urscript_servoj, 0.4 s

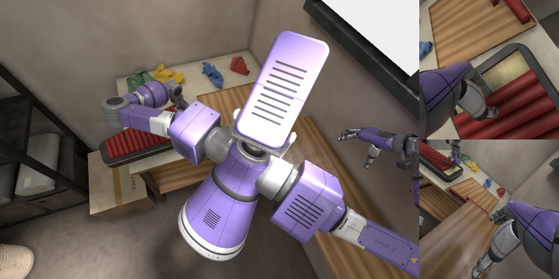R joints 70 93 -16 124 125 -79 -23, 331 -270 372, 0 0 -100, 47 88 0, 96, tips 15 -12 123, 21 106 124, 4 106 125, -13 107 122. L joints 115 115 -114 120 79 -63 -18, 214 469 82, -43 21 -88, -80 36 48, 18, tips 15 -24 124, 15 -70 125, 7 -43 74, -10 -40 66. Torso joints 454. Base. Camera -229 -63 1006, 41 30 -86, 60 -80 0
servoj([1.2153, 1.6255, -0.2840, 2.1727, 2.1858, -1.3840, -0.4098]) # right
rq_move(0) # right
set_thumb([0.015, -0.012, 0.123]) # right
set_index([0.021, 0.106, 0.124]) # right
set_middle([0.004, 0.106, 0.125]) # right
set_ring([-0.013, 0.107, 0.122]) # right
servoj([2.0130, 2.0130, -1.9979, 2.1009, 1.3860, -1.0926, -0.3201]) # left
rq_move(208) # left
set_thumb([0.015, -0.024, 0.124]) # left
set_index([0.015, -0.070, 0.125]) # left
set_middle([0.007, -0.043, 0.074]) # left
set_ring([-0.010, -0.040, 0.066]) # left
set_torso([0.454])
set_base([0.000, 0.000, 0.0000])

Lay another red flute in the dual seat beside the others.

servoj([2.0122, 2.0134, -1.9519, 2.1190, 1.4041, -1.1340, -0.3083]) # left
set_index([0.015, -0.069, 0.125]) # left
set_middle([0.006, -0.044, 0.074]) # left
